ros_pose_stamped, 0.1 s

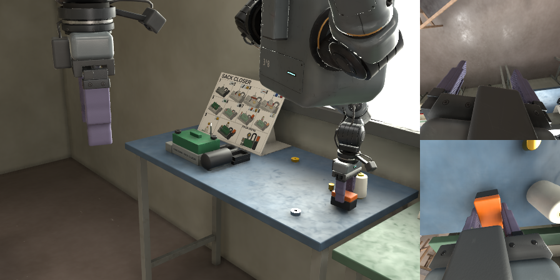R -261 -197 864, 0 0 -100, -90 -44 0, 44. L 541 374 1353, 0 0 -100, 0 -100 0, 94. Base. Camera 587 1011 1550, -29 -90 -33, -95 31 1
right_pose: {position: {x: -0.2610, y: -0.1971, z: 0.8638}, orientation: {x: 0.849, y: -0.529, z: 0.000, w: 0.001}}
right_gripper: {position: 0.0437}
left_pose: {position: {x: 0.5408, y: 0.3742, z: 1.3534}, orientation: {x: -1.000, y: 0.000, z: 0.000, w: 0.000}}
left_gripper: {position: 0.0940}
base: {forward: 0.0000, left: 0.0000, turn_left: 0.000}

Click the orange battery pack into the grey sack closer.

right_pose: {position: {x: -0.2627, y: -0.1975, z: 0.8930}, orientation: {x: 0.849, y: -0.528, z: 0.000, w: 0.001}}
right_gripper: {position: 0.0337}
left_pose: {position: {x: 0.5404, y: 0.3740, z: 1.3534}, orientation: {x: -1.000, y: 0.000, z: 0.000, w: 0.000}}
base: {forward: 0.0000, left: 0.0001, turn_left: 0.000}
